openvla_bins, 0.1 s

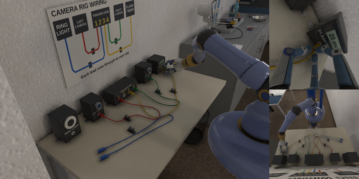R 216 -136 1395, -65 20 74, 29 -83 48, 16, tips 0 -18 144, 10 6 140, -15 11 145. Base. Camera 1456, -5 -84 -54

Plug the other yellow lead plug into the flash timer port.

129 129 128 129 128 128 22 128 128 128 128 128 128 128 128 128 128 128 128
